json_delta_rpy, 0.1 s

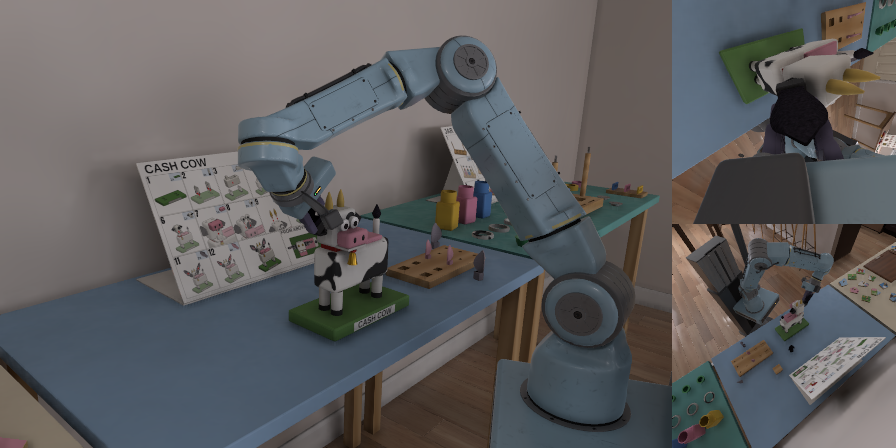R 504 34 205, -12 -64 -76, -34 -69 64, 23. Base. Camera 191 893 461, 29 -92 -27, -95 -31 2

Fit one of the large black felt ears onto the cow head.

{"arm": {"position": {"x": 0.4, "y": 0.1, "z": 0.0}, "grip": 0.23}}
